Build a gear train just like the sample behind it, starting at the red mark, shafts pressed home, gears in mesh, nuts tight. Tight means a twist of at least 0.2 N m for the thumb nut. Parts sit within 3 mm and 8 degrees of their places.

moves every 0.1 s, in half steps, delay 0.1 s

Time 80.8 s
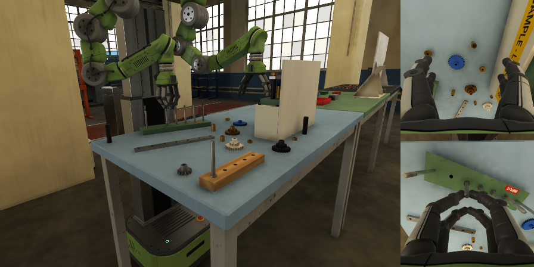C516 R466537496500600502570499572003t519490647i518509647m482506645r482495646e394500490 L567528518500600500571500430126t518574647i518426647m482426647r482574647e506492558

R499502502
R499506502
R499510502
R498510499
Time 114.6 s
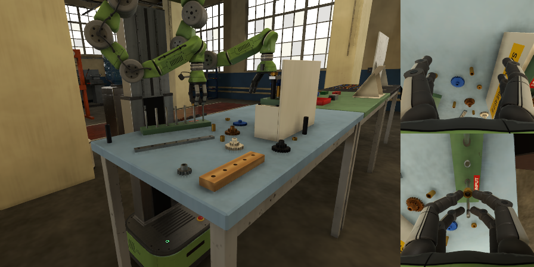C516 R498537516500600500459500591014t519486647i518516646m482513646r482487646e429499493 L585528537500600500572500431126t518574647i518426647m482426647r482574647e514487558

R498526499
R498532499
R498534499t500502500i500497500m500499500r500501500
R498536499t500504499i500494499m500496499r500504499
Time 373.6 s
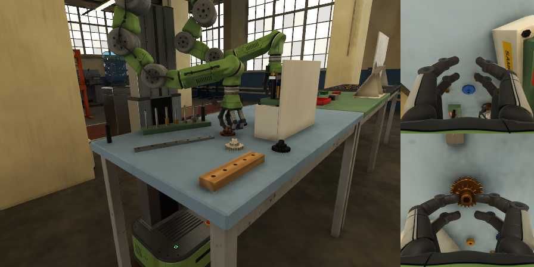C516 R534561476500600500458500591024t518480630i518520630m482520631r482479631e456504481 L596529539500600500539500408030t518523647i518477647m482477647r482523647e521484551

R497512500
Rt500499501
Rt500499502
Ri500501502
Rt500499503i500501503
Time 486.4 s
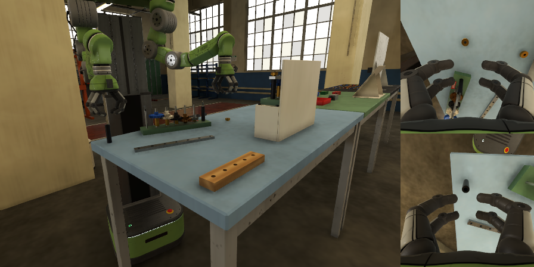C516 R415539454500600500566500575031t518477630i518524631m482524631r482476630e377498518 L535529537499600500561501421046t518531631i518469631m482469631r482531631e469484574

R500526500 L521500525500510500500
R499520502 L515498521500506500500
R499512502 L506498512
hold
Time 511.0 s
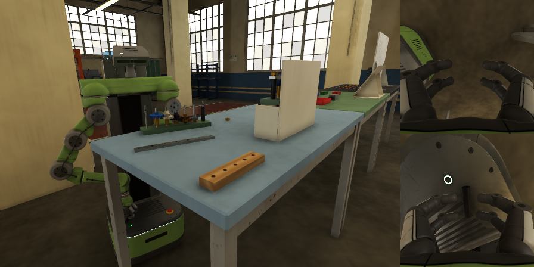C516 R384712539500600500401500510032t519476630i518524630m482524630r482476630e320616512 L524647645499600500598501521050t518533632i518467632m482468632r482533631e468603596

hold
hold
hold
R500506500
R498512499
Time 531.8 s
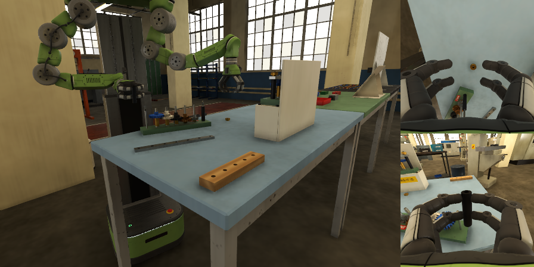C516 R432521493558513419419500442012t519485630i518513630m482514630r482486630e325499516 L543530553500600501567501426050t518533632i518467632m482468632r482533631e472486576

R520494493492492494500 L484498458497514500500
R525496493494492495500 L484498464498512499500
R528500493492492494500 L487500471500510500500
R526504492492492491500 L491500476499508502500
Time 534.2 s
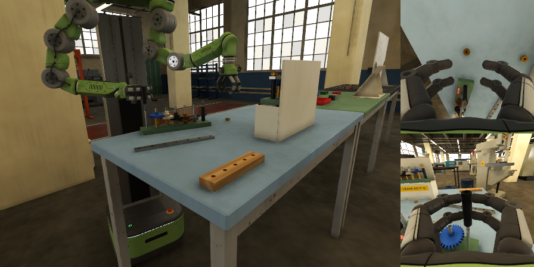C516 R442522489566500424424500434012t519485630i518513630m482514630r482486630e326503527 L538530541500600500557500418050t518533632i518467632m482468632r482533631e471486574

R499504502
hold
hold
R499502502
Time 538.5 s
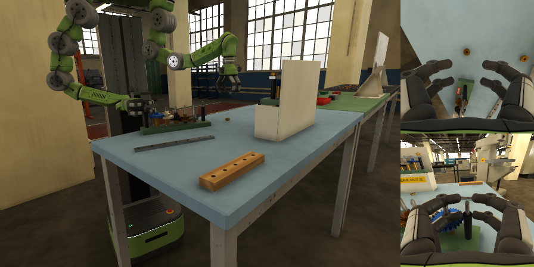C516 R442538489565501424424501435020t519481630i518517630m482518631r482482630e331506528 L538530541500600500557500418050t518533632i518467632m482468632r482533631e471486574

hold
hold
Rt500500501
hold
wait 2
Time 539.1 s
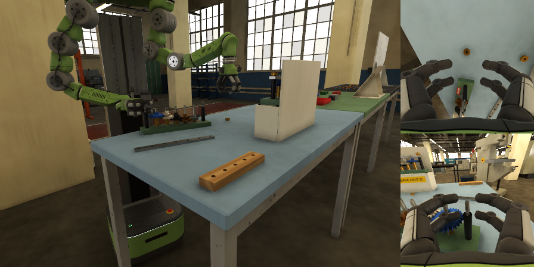C516 R442538489565501424424501435026t519479631i518521630m482521631r482479630e331506528 L538530541500600500557500418050t518533632i518467632m482468632r482533631e471486574

R499494502
R499486502
R497476500
R498466499
R500460500
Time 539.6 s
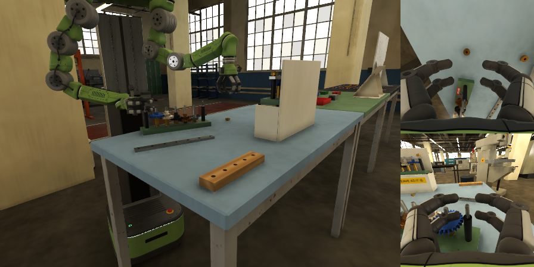C516 R442534489566501424424501434026t519479631i518521630m482521631r482479630e329505528 L538530541500600500557500418050t518533632i518467632m482468632r482533631e471486574

R499460502
R499462502
R499466502
R499474502
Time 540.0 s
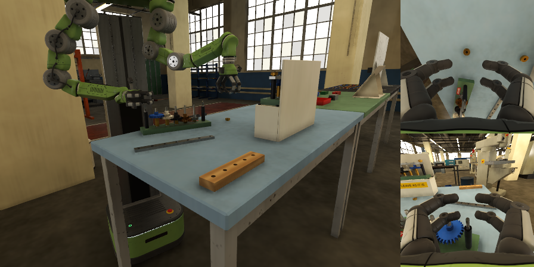C516 R442526489565501424424501435026t519479631i518521630m482521631r482479630e327504528 L538530541500600500557500418050t518533632i518467632m482468632r482533631e471486574

hold
hold
hold
R504498498503504502500
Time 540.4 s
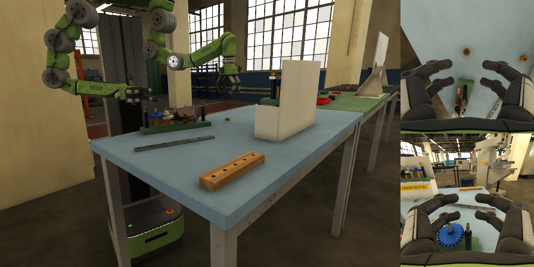C516 R442524489565501424424501435026t519479631i518521630m482521631r482479630e327503528 L538530541500600500557500418050t518533632i518467632m482468632r482533631e471486574

R509496494508506503500
R514494491511510505500
R517494487514512508500
R521494485519514511500
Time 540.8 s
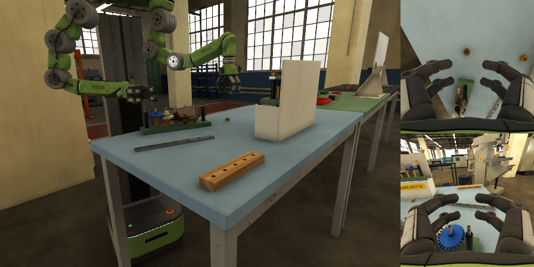C516 R444523487561508421421502439026t519479631i518521630m482521631r482479630e331505529 L538530541500600500557500418050t518533632i518467632m482468632r482533631e471486574

R525492483523518512500
R529490481525520513500
R530490480525520513500
R531490478527520515500
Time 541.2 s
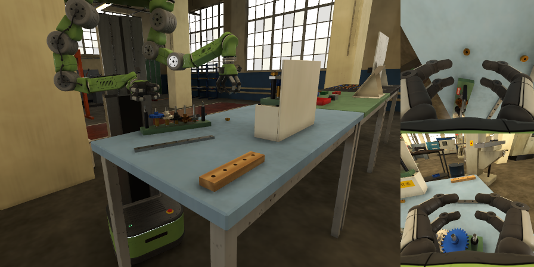C516 R451522482547529416412504452026t519479631i518521630m482521631r482479630e344508532 L538530541500600500557500418050t518533632i518467632m482468632r482533631e471486574

R529492477527520515500
R529492477527520515500
R528494478527520515500
R528496478526520512500
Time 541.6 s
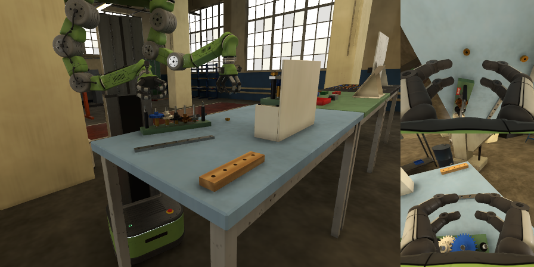C516 R456522478532547418406502465026t519479631i518521630m482521631r482479630e363509533 L538530541500600500557500418050t518533632i518467632m482468632r482533631e471486574

R528500478524522508500t500499500i500501501r500499501
R527502480524524501500
R524504481522526494500m500501500r500499500
R523506482520528490500i500501500
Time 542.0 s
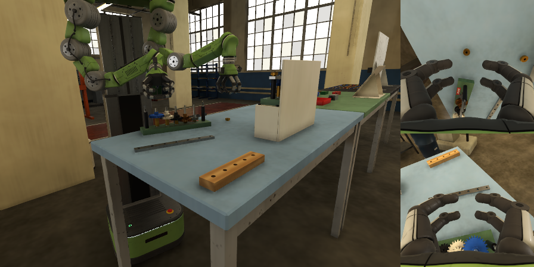C516 R463523473516563424401505484028t519478631i518522631m482522631r482478631e380507531 L538530541500600500557500418050t518533632i518467632m482468632r482533631e471486574

R521512481520528490500t500499500r500499500
R523514479522528491500m500501500r500499500
R523514479522528491500i500501500m500501500r500499500
R523512482520528490500r500499500
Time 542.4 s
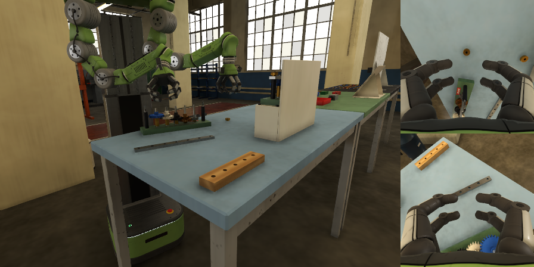C516 R468526469505574432401513507029t519477631i518522631m482523631r482477631e393504527 L538530541500600500557500418050t518533632i518467632m482468632r482533631e471486574

R523512482520528490500t500499500i500502500m500501500r500499500
R523512482520526490500i500501500r500499500
R521514481520526490500t500499500i500501500m500501500r500499500
R523514479520528490500r500499500
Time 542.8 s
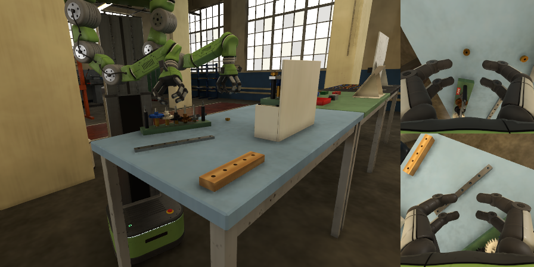C516 R473529465498582442405516526031t519476631i518524631m482523631r482476631e404500522 L538530541500600500557500418050t518533632i518467632m482468632r482533631e471486574

R521516481520528490500t500499500i500501500m500501500r500499500
R521516481520528490500
R519516481520526490500t500499500i500501500m500501500r500499500
R519518481521526488500
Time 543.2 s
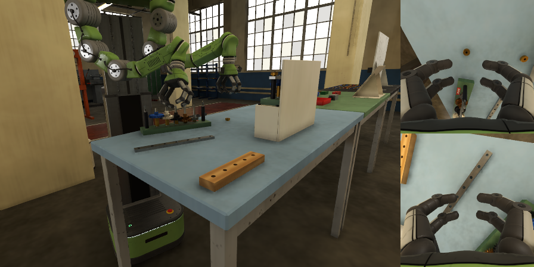C516 R478533461493589456414517548033t519475631i518524631m482524631r482476631e413495515 L538530541500600500557500418050t518533632i518467632m482468632r482533631e471486574

R517520483521528488500t500499500i500501500m500501500r500499500
R517518483520528490500
R515520483520526490500t500499500i500501500m500501500r500499500
R515520483520526490500
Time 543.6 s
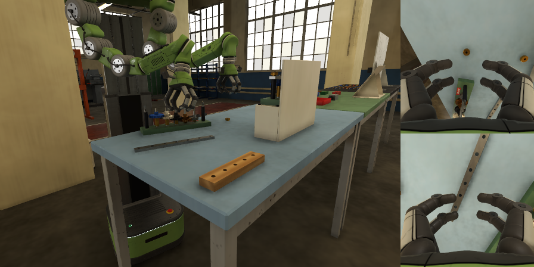C516 R483539457492596474429513569035t519475631i518525631m482525631r482475631e419490508 L538530541500600500557500418050t518533632i518467632m482468632r482533631e471486574

R513522485520528490500t500499500i500501500m500502500r500499500
R512520487519528487500
R509520487518526489500
R508518489517524490500
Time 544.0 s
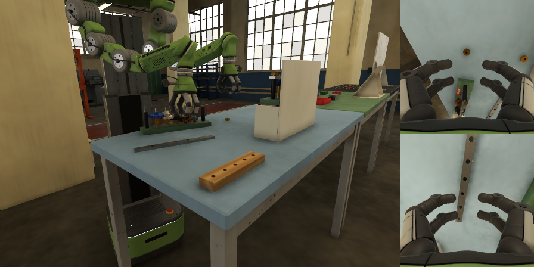C516 R487544454495599490446506584036t519474631i518526631m482527631r482474631e423486500 L538530541500600500557500418050t518533632i518467632m482468632r482533631e471486574

R506516492516522492500
R504514495513516492500
R504512495508512493500
R504518495504506495500
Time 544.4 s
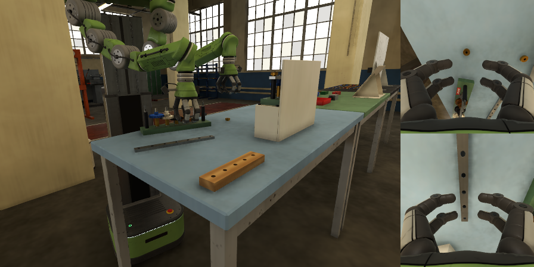C516 R488547453498600499457500590036t519474631i518526631m482527631r482474631e424483496 L538530541500600500557500418050t518533632i518467632m482468632r482533631e471486574

R502526494
R501526496
R500526500
R496524502
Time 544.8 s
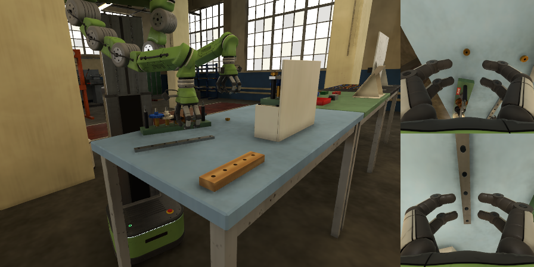C516 R489553452499600501458499591036t519474631i518526631m482527631r482474631e425482495 L538530541500600500557500418050t518533632i518467632m482468632r482533631e471486574

R496520502
hold
hold
hold
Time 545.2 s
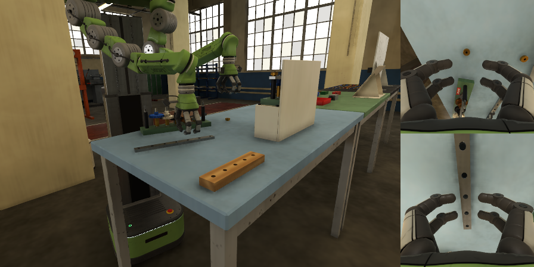C516 R489556452500600500458500591036t519474631i518526631m482527631r482474631e425482495 L538530541500600500557500418050t518533632i518467632m482468632r482533631e471486574

hold
hold
R494498501
hold
hold
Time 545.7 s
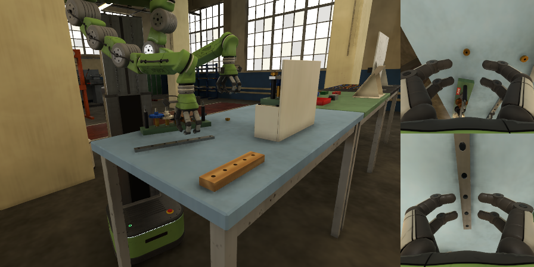C516 R489556452500600500458500591036t519474631i518526631m482527631r482474631e425483495 L538530541500600500557500418050t518533632i518467632m482468632r482533631e471486574

hold
R491500498
R483504493
R475506489
R472508487
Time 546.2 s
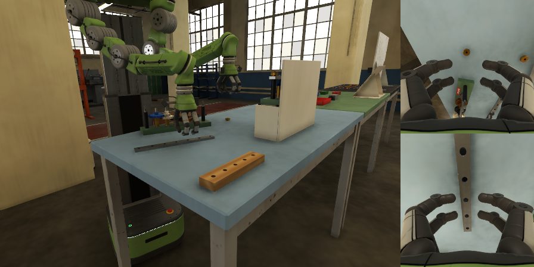C516 R486558450500600500458500591036t519474631i518526631m482527631r482474631e423484495 L538530541500600500557500418050t518533632i518467632m482468632r482533631e471486574

R468510486
R467510484500498500500
R471510486
R477510491
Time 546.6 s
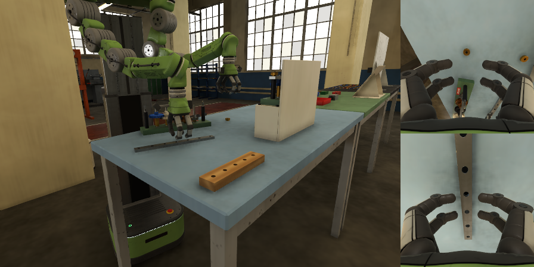C516 R480560447500600501457499590036t519474631i518526631m482527631r482474631e419487494 L538530541500600500557500418050t518533632i518467632m482468632r482533631e471486574

R485510494
R490512497
R493514500
R496516502
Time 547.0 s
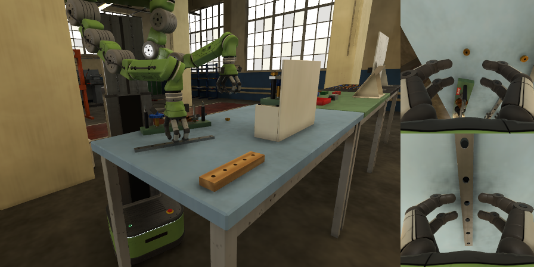C516 R478563446500600501457499590036t519474631i518526631m482527631r482474631e418488493 L538530541500600500557500418050t518533632i518467632m482468632r482533631e471486574

R497514500
R497510500
hold
hold
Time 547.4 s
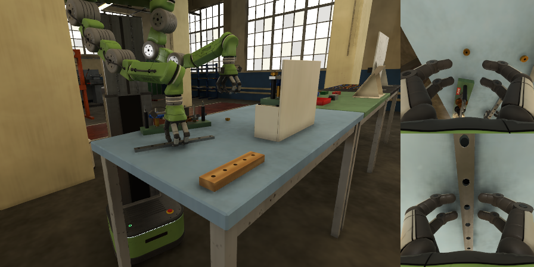C516 R478565446500600500457499590036t519474631i518526631m482527631r482474631e419488493 L538530541500600500557500418050t518533632i518467632m482468632r482533631e471486574

hold
R496500502
R497504500500498500500
R499506502
R499504502
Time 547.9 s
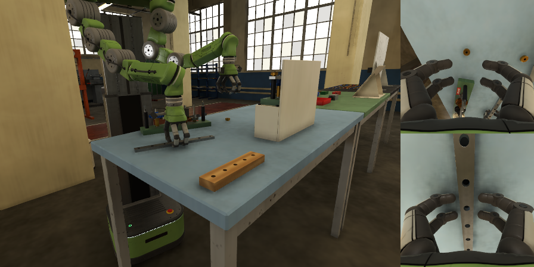C516 R479566446500600500457499590036t519474631i518526631m482527631r482474630e419487493 L538530541500600500557500418050t518533632i518467632m482468632r482533631e471486574

Ri500501500r500499500
hold
Rt500503500i500497500m500497500r500502500
Rt500505500i500495500m500495500r500505500
hold
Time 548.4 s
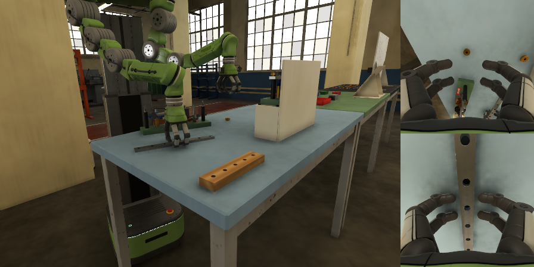C516 R479566446500600500457499590030t519477630i518523630m482524630r482476630e419487493 L538530541500600500557500418050t518533632i518467632m482468632r482533631e471486574

Ri500495500m500495500r500504500
Rt500502500i500495500m500495500r500504500
Rr500504501
Rt500502501i500496501m500496501r500504501
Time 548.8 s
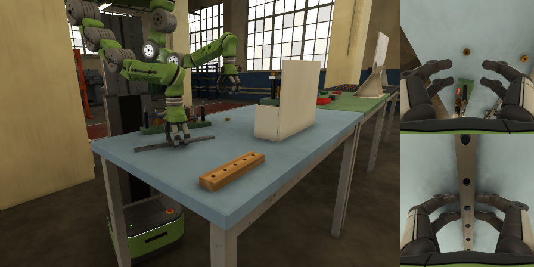C516 R479566446500600500457500590023t519480630i518519630m482519630r482481630e419487493 L538530541500600500557500418050t518533632i518467632m482468632r482533631e471486574

Rt500503501i500501501m500496501r500501501
Rt500504500i500501500m500501500r500499500
Rt500499500i500499500m500499500r500501500
Rt500501499i500495498m500496498r500505498
Rt500503498i500490496m500491496r500509496
Rt500510495i500483491m500483491r500517491
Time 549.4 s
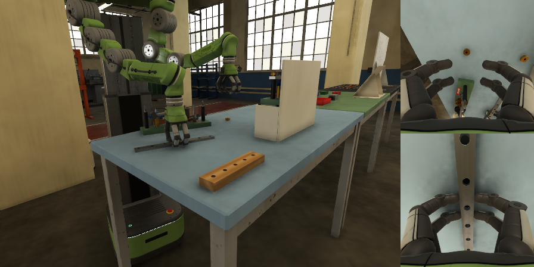C516 R479566446500600500457500590020t519481630i518517630m482517630r482482630e419487493 L538530541500600500557500418050t518533632i518467632m482468632r482533631e471486574

Rt500515492i500477486m500477486r500524486
Rt500515492i500477486m500477486r500524486
hold
hold
